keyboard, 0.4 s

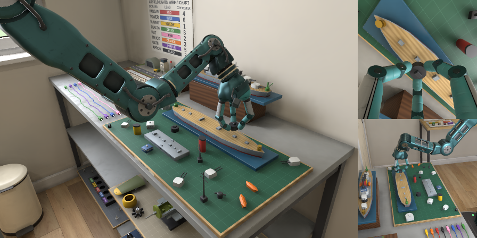R 152 398 726, 7 100 5, -81 3 58, 26, tips 0 -20 152, 19 11 152, -19 11 152. Base. Camera 491, -2 46 89, 100 5 0

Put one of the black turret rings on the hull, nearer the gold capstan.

> d3 f19 s2 k2 q3 j3 x15
